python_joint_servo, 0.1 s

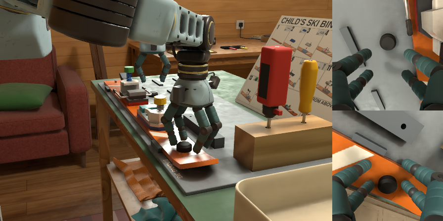R joints 73 77 -90 124 -103 81 -71, 372 -318 855, -2 -1 -100, 50 -86 0, 43, tips 19 -31 131, 19 28 131, -19 29 131, -19 -29 131. L joints 70 50 -79 109 -103 89 -136, 443 156 888, 0 0 -100, -97 26 0, 45, tips 18 31 131, 19 -31 131, -19 -31 131, -19 31 131. Torso joints 683. Base. Camera 89 -955 1140, 32 90 -30, 94 -34 0
right.servo_j([1.272, 1.338, -1.562, 2.166, -1.798, 1.414, -1.246])
right.gripper.move(0.043)
right.move_thumb(0.019, -0.031, 0.131)
right.move_index(0.019, 0.028, 0.131)
right.move_middle(-0.019, 0.029, 0.131)
right.move_ring(-0.019, -0.029, 0.131)
left.servo_j([1.216, 0.864, -1.370, 1.910, -1.800, 1.557, -2.382])
left.gripper.move(0.045)
left.move_thumb(0.018, 0.031, 0.131)
left.move_index(0.019, -0.031, 0.131)
left.move_middle(-0.019, -0.031, 0.131)
left.move_ring(-0.019, 0.031, 0.131)
torso.move(0.683)
base.move(0.000, 0.000, 0.000)

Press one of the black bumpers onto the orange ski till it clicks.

right.servo_j([1.290, 1.350, -1.544, 2.185, -1.776, 1.443, -1.246])
right.gripper.move(0.047)
right.move_thumb(0.019, -0.033, 0.131)
right.move_index(0.019, 0.029, 0.131)
right.move_ring(-0.019, -0.030, 0.131)
left.servo_j([1.216, 0.865, -1.370, 1.911, -1.800, 1.557, -2.381])
left.gripper.move(0.046)
